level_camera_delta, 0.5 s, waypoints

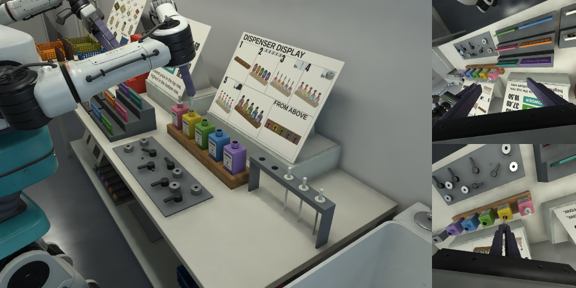R -82 424 1052, 26 97 2, -10 0 99, 7. L -356 355 1237, 59 77 -22, -32 48 81, 128. Base. Camera 1445, 0 51 86, 100 0 0

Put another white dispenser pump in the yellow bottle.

R500513500500500500493 B500500500
